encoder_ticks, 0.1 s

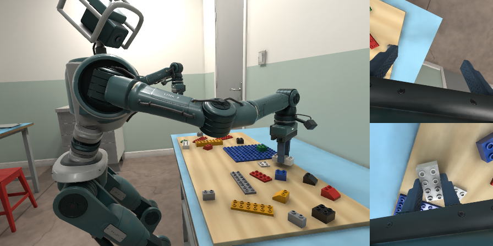R joints 69 31 -57 55 -117 97 -99, 601 -297 42, 0 0 -100, -89 -45 0, 31. L joints 82 68 -66 113 -86 106 -135, 399 319 182, 0 0 -100, 0 100 0, 110. Torso joints 339. Base. Camera 80 -852 325, 28 94 -21, 95 -30 -5
2833,2396,1395,2679,715,3147,922,31,2985,2823,1294,3338,1070,3258,516,110,339,0,0,2048

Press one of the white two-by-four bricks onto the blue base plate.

2842,2374,1389,2741,722,3182,877,1,2985,2823,1294,3337,1070,3258,515,110,339,0,0,2048
